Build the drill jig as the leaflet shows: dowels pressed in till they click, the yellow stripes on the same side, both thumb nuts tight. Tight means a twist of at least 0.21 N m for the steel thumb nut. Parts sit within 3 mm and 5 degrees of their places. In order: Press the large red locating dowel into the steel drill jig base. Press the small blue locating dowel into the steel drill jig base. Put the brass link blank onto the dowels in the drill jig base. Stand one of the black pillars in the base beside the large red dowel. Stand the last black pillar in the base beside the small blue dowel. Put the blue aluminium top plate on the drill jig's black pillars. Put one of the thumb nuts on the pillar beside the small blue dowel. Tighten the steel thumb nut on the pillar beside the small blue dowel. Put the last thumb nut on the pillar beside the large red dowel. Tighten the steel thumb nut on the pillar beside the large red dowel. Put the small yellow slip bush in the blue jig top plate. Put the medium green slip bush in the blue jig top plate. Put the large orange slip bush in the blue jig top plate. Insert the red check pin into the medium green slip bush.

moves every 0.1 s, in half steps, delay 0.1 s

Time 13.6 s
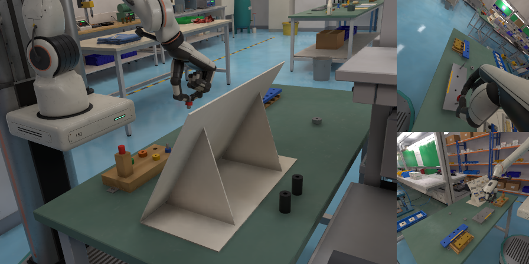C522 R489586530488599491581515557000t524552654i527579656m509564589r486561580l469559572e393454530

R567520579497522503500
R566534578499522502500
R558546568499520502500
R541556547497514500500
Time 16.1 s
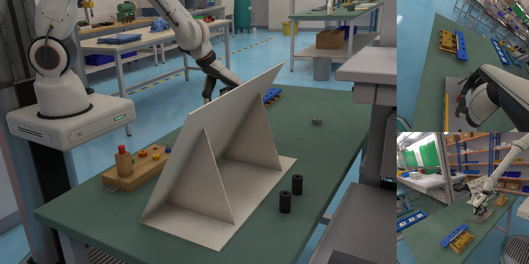C522 R507606550486599493590516541000t525552654i527579657m509564589r486561580l469559572e419460533

R494500498506500489500
R494498498506500489500
R491500498506500487500
R493500496506500487500
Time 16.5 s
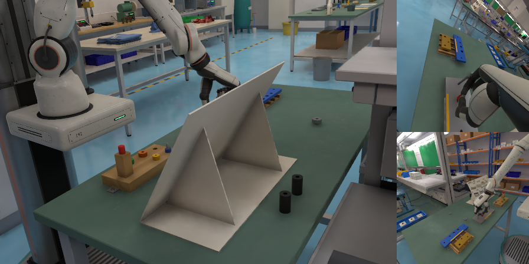C522 R506606550494600497591506541000t525552654i527579657m509564589r486561580l469559572e417459532

R493500496506500487500
R494498495506500487500
R497498495505500488500
hold
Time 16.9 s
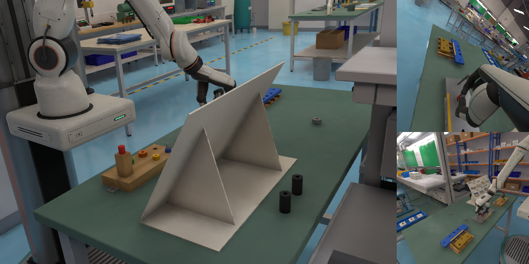C522 R506606550504600501591496541000t526552654i527579657m509564589r486561580l469559572e415459531

R497500497
hold
hold
R498502499
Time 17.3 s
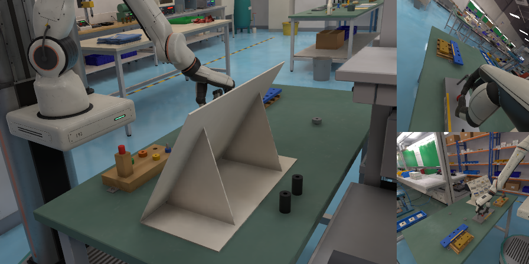C522 R506606550505600502591494541000t526552654i527579657m509564589r486561580l469559572e416459531

R498504499
R498508499
R498508499
R498506499t500508496
